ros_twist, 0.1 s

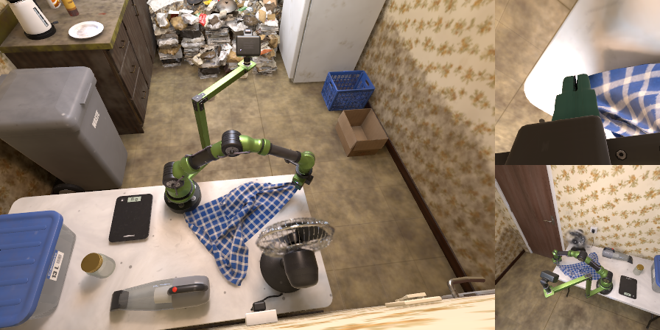R 415 364 826, 5 4 -100, 4 -100 -4, 3. Camera 534 -223 1819, -32 44 -84, 78 62 3

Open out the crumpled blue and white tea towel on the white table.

twist: {linear: {x: 0.071, y: 0.076, z: -0.123}, angular: {x: 0.14, y: -0.18, z: 0.28}}
gripper: {position: 0.000}
